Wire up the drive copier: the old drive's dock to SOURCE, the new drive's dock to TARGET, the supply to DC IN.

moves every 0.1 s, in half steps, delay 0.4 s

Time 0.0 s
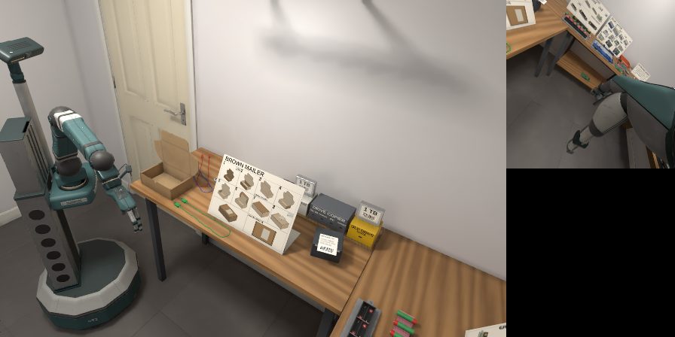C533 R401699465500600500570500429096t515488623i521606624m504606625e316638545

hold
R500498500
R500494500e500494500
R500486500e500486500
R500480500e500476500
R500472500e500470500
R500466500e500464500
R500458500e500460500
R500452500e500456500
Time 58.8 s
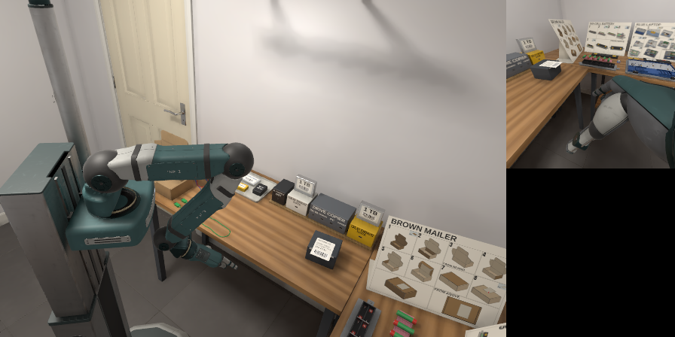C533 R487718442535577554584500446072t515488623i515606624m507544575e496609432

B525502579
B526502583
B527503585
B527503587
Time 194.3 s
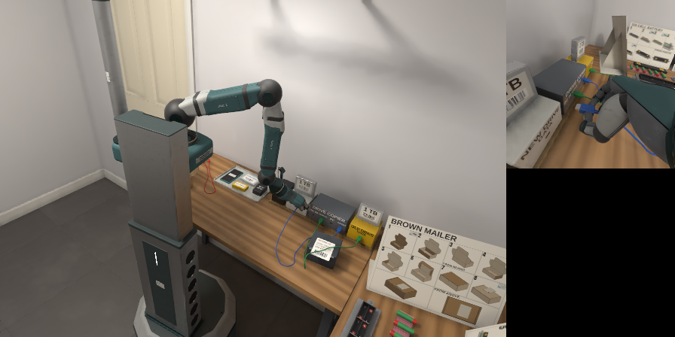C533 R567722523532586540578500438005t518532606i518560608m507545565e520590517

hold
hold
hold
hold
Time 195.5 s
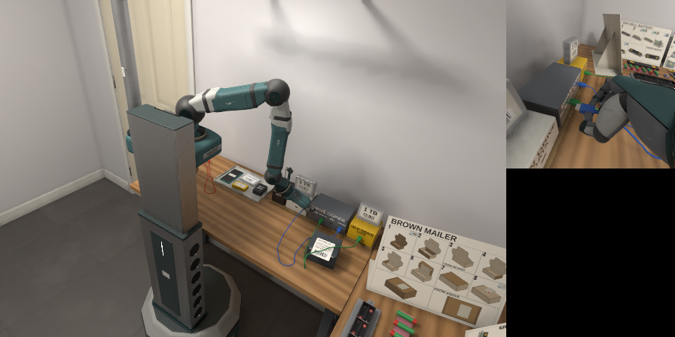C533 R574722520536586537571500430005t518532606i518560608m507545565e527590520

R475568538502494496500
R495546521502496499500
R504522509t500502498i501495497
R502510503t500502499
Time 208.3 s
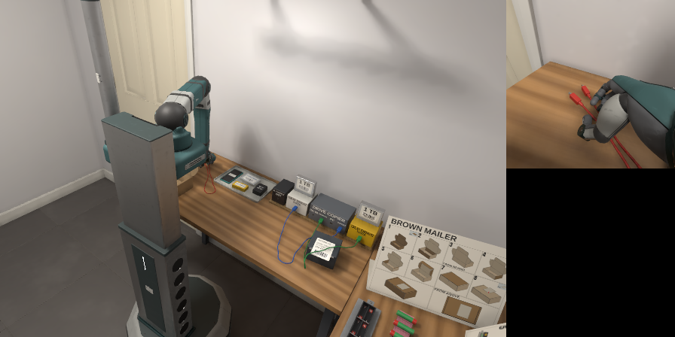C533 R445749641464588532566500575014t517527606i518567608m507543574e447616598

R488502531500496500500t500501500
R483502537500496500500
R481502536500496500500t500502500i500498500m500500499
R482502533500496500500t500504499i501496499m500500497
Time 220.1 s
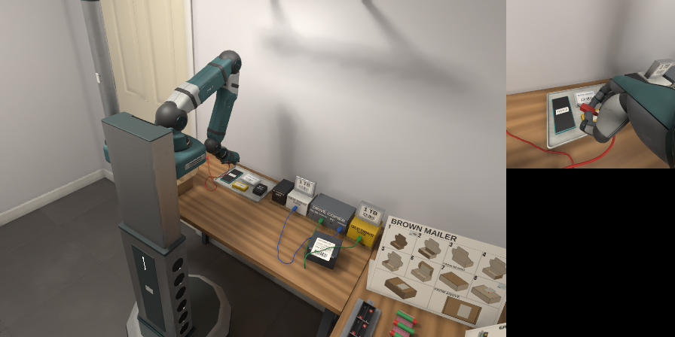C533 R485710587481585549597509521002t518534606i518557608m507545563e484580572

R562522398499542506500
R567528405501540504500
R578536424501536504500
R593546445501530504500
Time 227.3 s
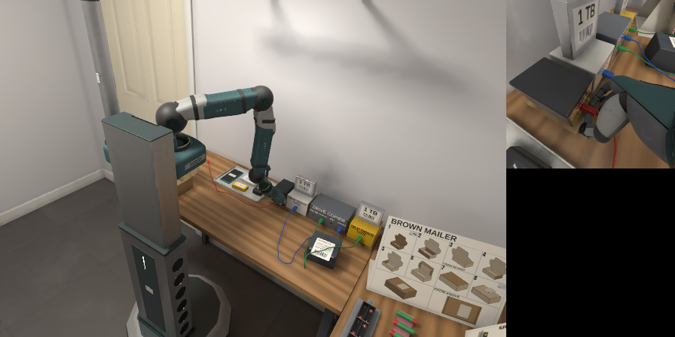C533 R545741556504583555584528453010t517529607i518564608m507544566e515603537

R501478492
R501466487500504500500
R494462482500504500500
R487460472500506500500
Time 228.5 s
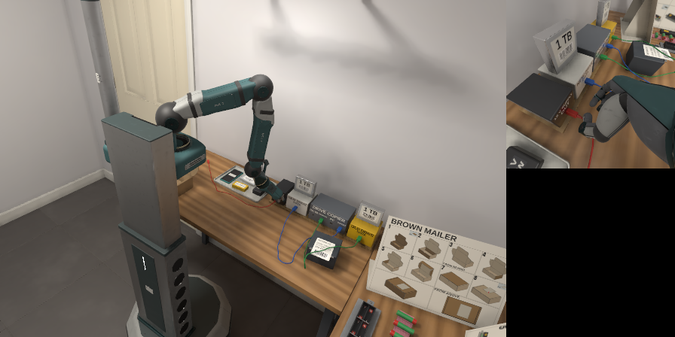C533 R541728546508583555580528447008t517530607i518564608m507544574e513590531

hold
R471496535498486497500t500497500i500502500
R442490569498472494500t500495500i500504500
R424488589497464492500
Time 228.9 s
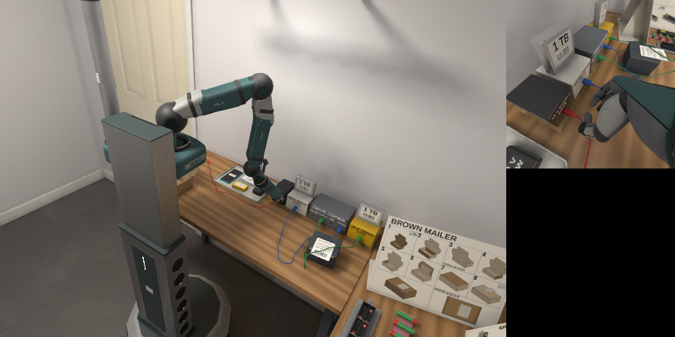C533 R540727545508583555580528446008t517530607i518564608m507544574e513589530

R423488592497464492500t499496500i499504500
R425492594498462494500
R423494595500462493500t500499500
R421498596500460493500
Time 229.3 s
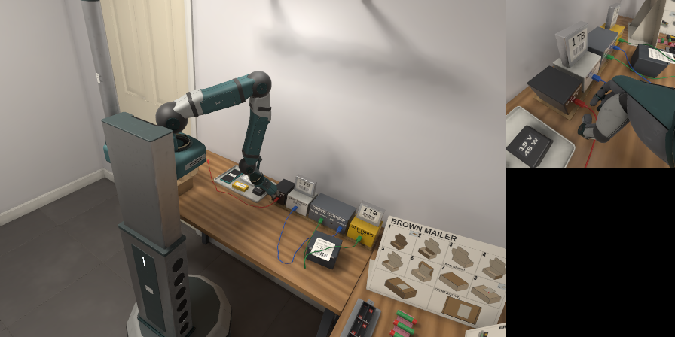C533 R534726552505584555585525454011t517528606i518566608m507544574e512588536

R420498595500460493500
R421500596500460493500
R421500596500460493500
R421500596501460492500
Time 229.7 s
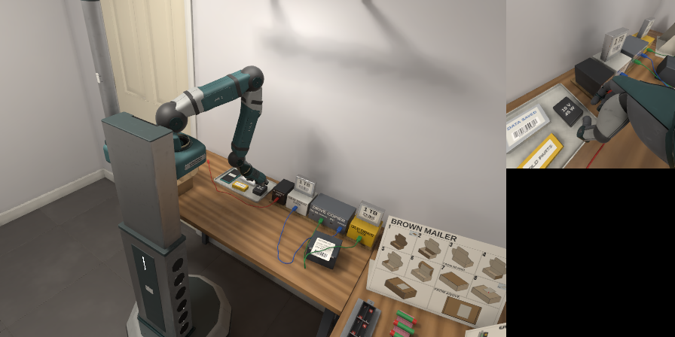C533 R517724572494585553596519481017t517525607i517569608m507544574e505588552

R421498596503460493500
R419500596503460493500
R419500596503462493500
R419506593503462493500
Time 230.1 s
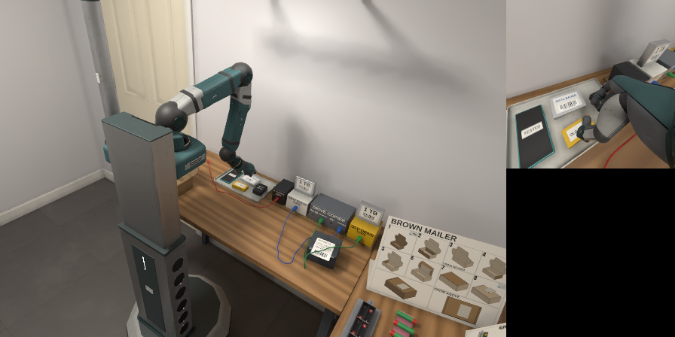C533 R501724590483586549599514509017t517525607i517569608m507544574e494590568

R421512592503464493500
R421520592503466493500
R422526591503468493500
R423534588505470494500
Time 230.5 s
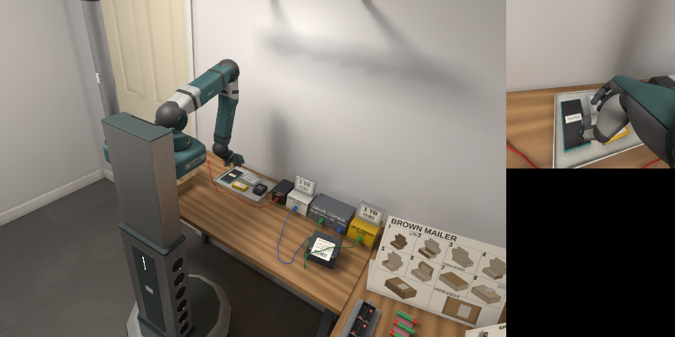C533 R485724609475586544593508535017t517525607i517569608m507544574e480591580

R423540585505472494500
R421546579502474496500
R424550569500476497500
R441540548502484499500
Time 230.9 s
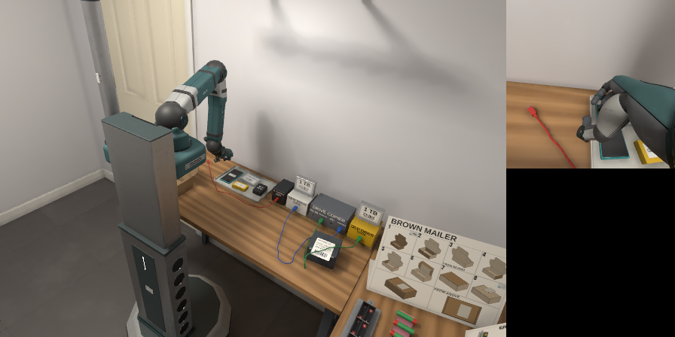C533 R471728624471587539584504554017t517525607i517569608m507544574e466595590

R461526528503490500500
R482512513
R492506506
hold
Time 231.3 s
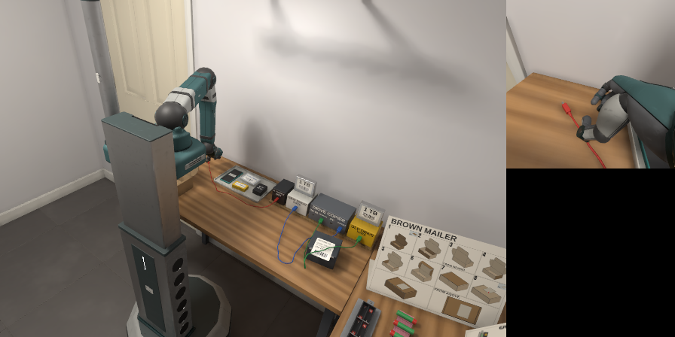C533 R454739641466588534571500571017t517525607i517569608m507544574e454605596

hold
hold
hold
hold
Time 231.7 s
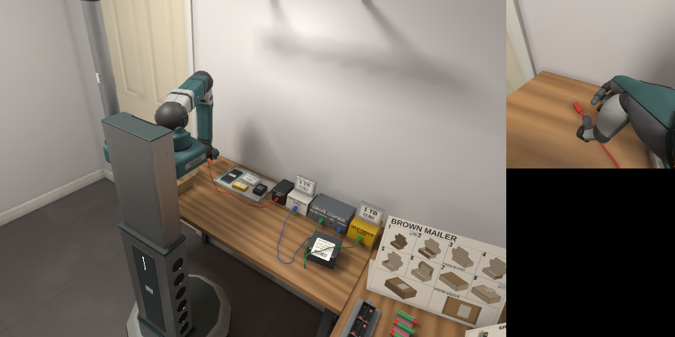C533 R450741644465587534569500573017t517525607i517569608m507544574e450609597

R492524530501498502500i500499500
R485546558
R486552549501498502500
R495540521t501505500i501495500
R500522503500500500500i501495500
R501506502t500504500i501495500
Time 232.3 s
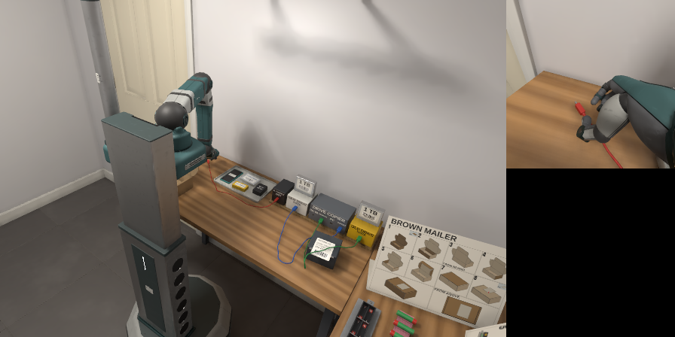C533 R449744648464587534568500573017t517525607i517569608m507544574e450611597

Rt499502500i500496500
Rt499502500
Ri500495500
Rt500503500i501495500
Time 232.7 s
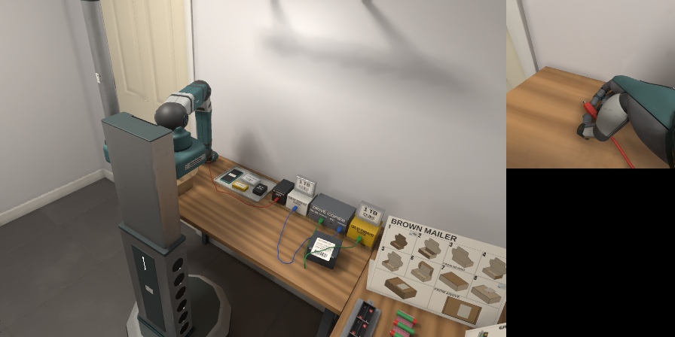C533 R448750652463587534568500573011t518528606i518565608m507544574e448620598

Rt500504500i501495500
hold
Rt500505497i501495497m499500499
R500496500t501510495i502490494m500500497
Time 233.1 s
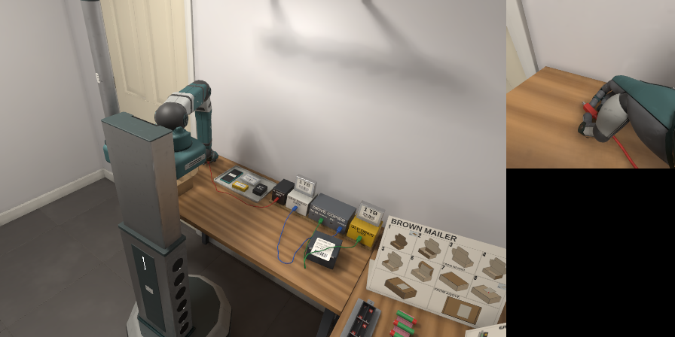C533 R448750653463587534568500573007t518530606i518561608m507544574e448620598

R500486500t501514492i502487491
R502470499t501511495i501490494m500500497
R504460495t501508497i500491496m500500497
R505450494500502500500t501504499i500494498m500500497
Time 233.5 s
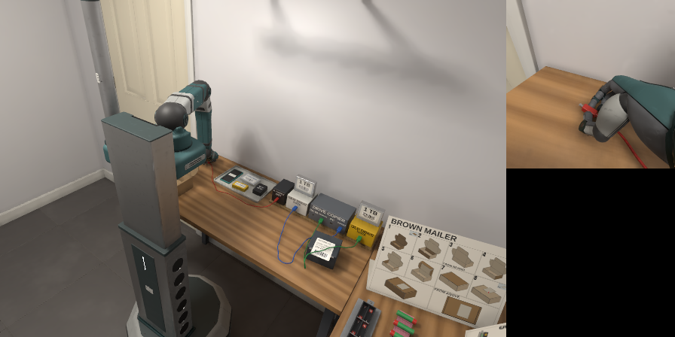C533 R448751653463587534568500573002t518533606i519557607m506544573e448620598

R507448493m500500497
R505454494i501495497m500500497
R504468495t500503498i500496497m500500497
R502484499m500500497
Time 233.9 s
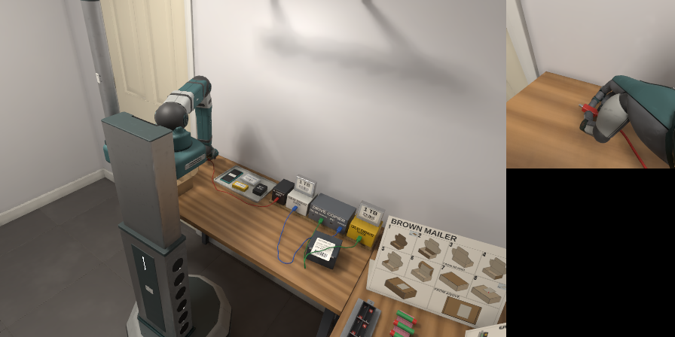C533 R448744652464587534568500573001t518534606i518557608m506544569e448615598

Rt500502499m500501498
Ri501496498
hold
R504496495500502500500
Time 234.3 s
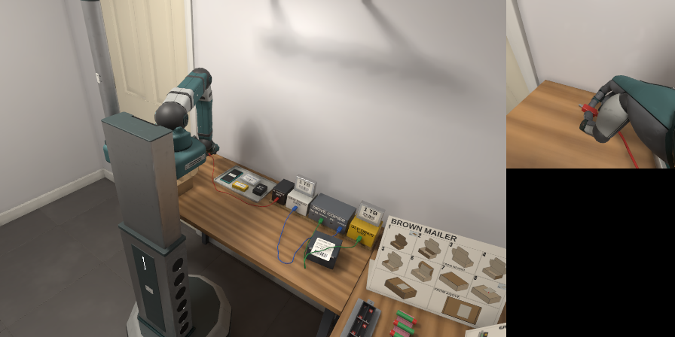C533 R450736651464587534569500573001t518534606i518557608m507544565e449606597

R527476473500506500500
R553452447502512499500
R567440432502516499500
R567442425502518499500t501503498i501495497
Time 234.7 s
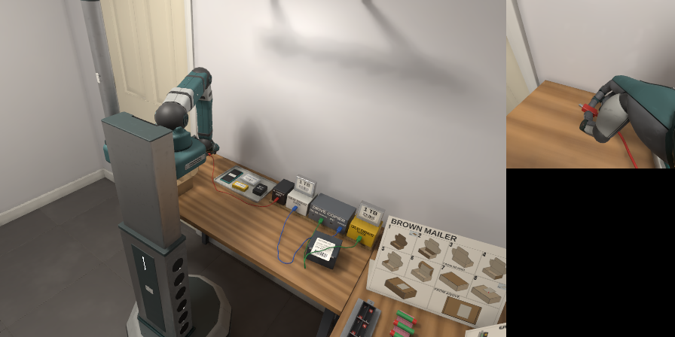C533 R450736651464587534569500573002t518534606i519557608m507545564e449605597

R560448420502518499500t501504498i501494497m500500499
R556454413502516496500t501505498
R550462405502516496500t500506497i501493496
R544470397502518496500t500507497i501492496
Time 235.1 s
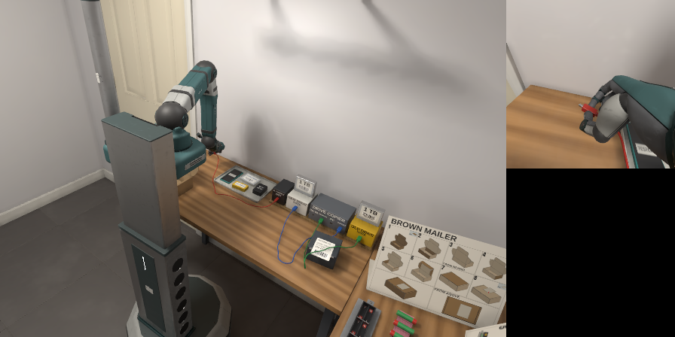C533 R460726640468587538575499566002t518534606i519557608m507545564e455597594

R535476391502518496500
R532480391504518495500
R532482391503520493500
R535484391501522494500
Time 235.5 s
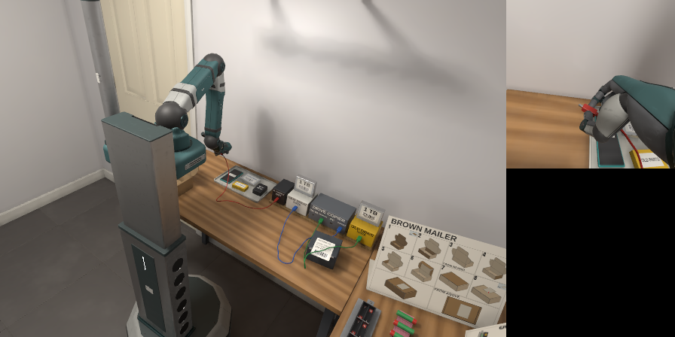C533 R471717622474587543582496557002t518534606i519557608m507545563e464587588

R546486396501526494500
R556490403503528493500
R568494414501532492500t501506497i501493496
R579496421501532492500
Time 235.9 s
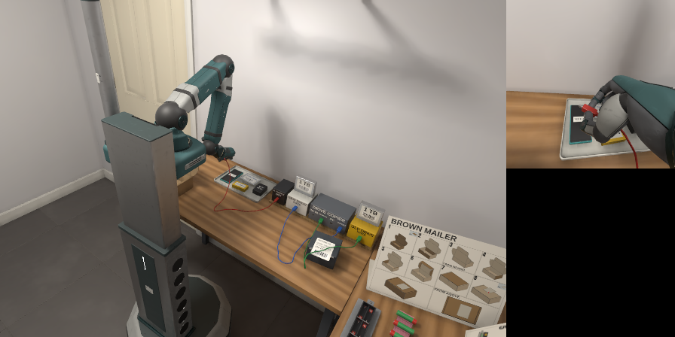C533 R478713600484586548589492545002t518534606i518557608m507545563e475587582

R581500417501534492500
R574502412500534493500
R568504406499534491500
R562502401499534491500
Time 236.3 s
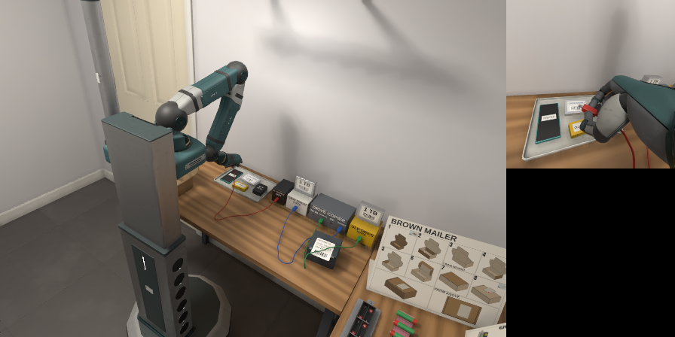C533 R490711582498586551596487526002t518534606i518557608m507545563e489590573

R555504399499534491500
R552506398499534491500
R560510405496532491500
R570512412496530491500
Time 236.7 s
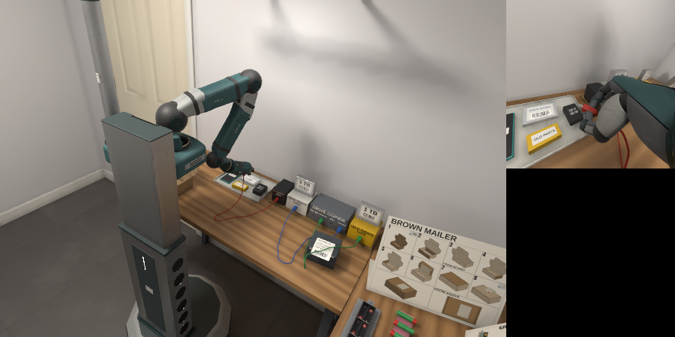C533 R506711565514586549598482503002t518534606i518557608m507545563e504593557

R579514418496526491500
R583516420494524492500
R583518423495522494500
R584520425495520494500
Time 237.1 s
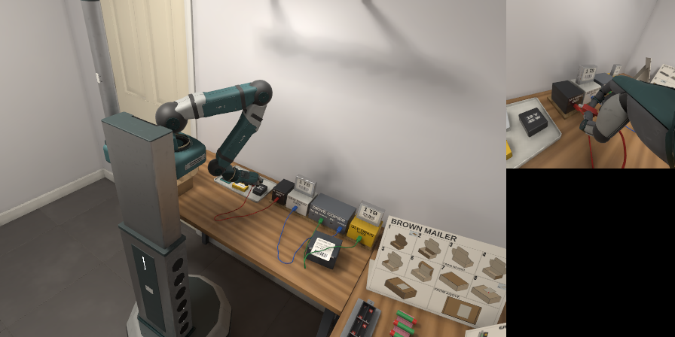C533 R516712547528585544596477483002t518534606i518557608m507545563e514598538

R585522426493518493500
R585520426493516493500
R584520425494516495500
R584520425494514495500
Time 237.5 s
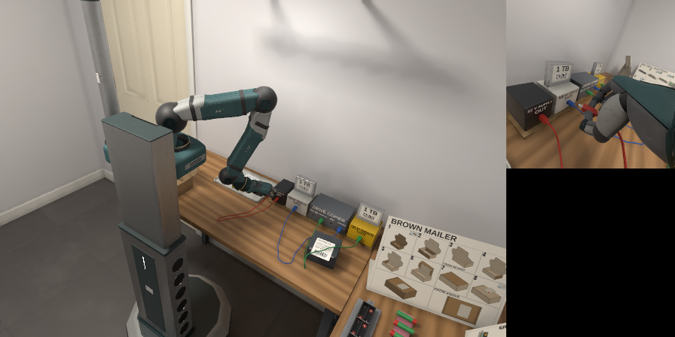C533 R533715531540584536590471468002t518534606i518557608m507545563e517598522

R585520426493512493500
R580520430493512493500
R562516446
R536510464498506497500
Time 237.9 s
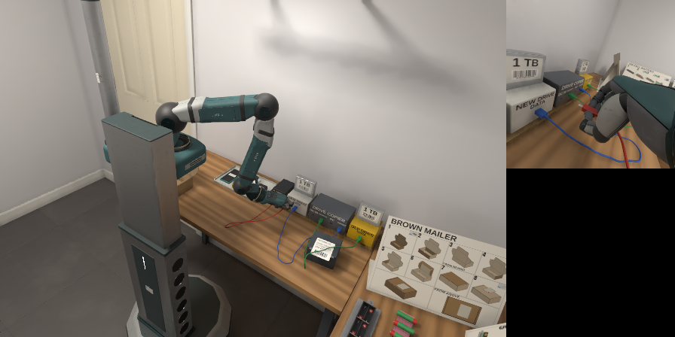C533 R551720517548584527584465459002t518534606i518557608m507545563e518600511

R516502481
Rt500504498i501494496
Rt500502499i501496497
Rt500501499i501497498m500500501
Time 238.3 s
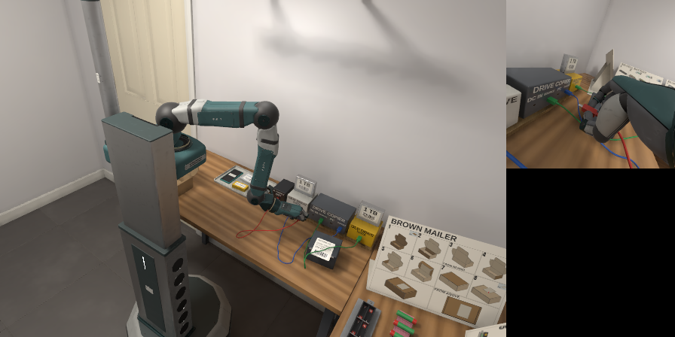C533 R568724503553583520579460454002t518534606i518557608m507545563e518605503

B501500500
Rt500502499i501496498 B510500500
Rm500500501 B525500500
B539500500
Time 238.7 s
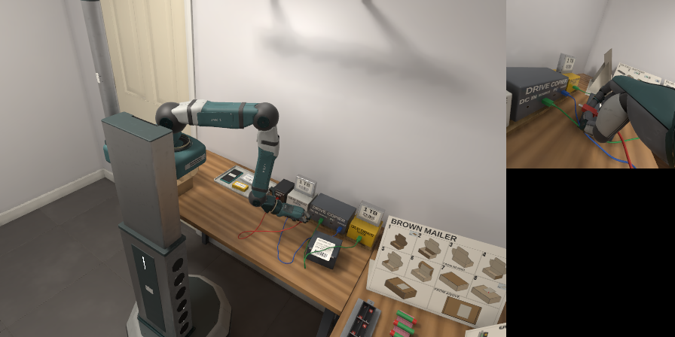C533 R569724501554582519578459453002t518534606i519557608m507545563e518606501

B545500499
B540500499
B526500499
R498498497500500500500
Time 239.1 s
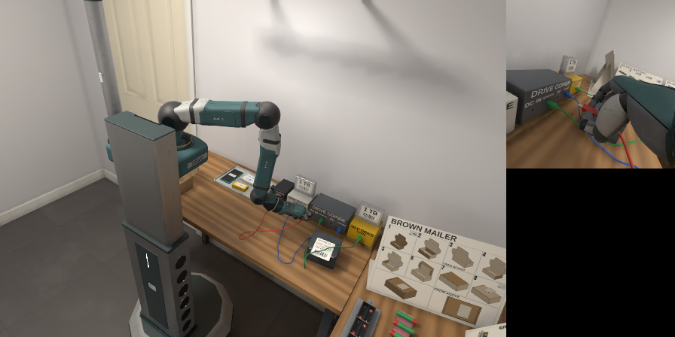C533 R571724504554582519578459453002t518534606i519557608m507545564e520606505

R498498497
hold
hold
hold
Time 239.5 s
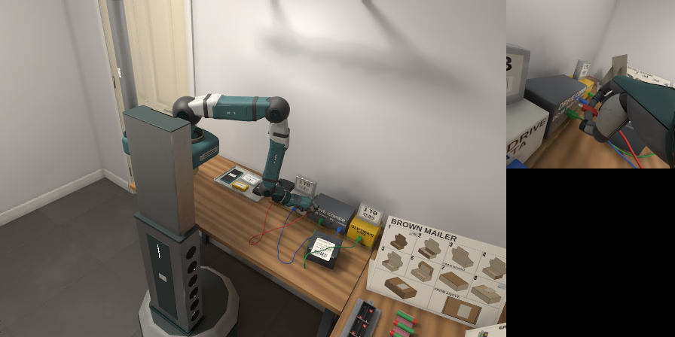C533 R580724518554582518578459453002t518534606i519557608m507545564e529606518

R500500500
hold
R502514503503500508500
R507536510509502516500
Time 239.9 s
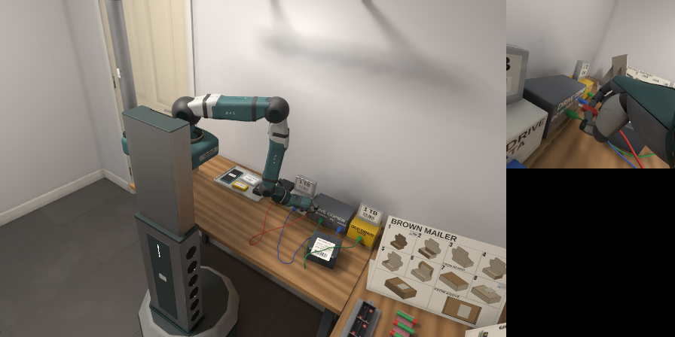C533 R580724518554582519578459453002t518534606i519557608m507545564e529606518

R512554513511502522500
R512560513510500520500t500503498i500495497m500500499
R511552515506500515500t501504498i501494497
R505542511t500505498
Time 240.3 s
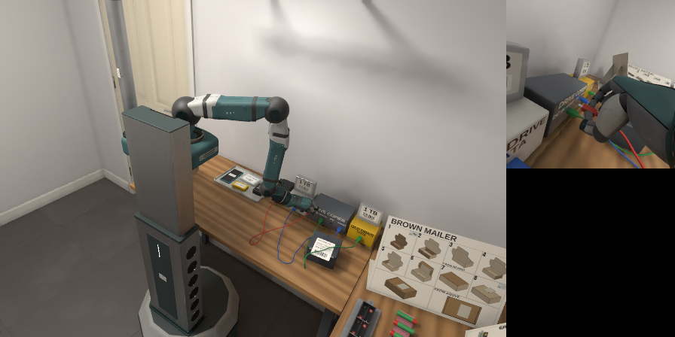C533 R580725518552583519579461453002t518534606i519557608m507545564e529606518

R505526506t500506497i501493496m500500499
R502516503500500500500t500505498
Rt500502499i500496498
Ri501496498
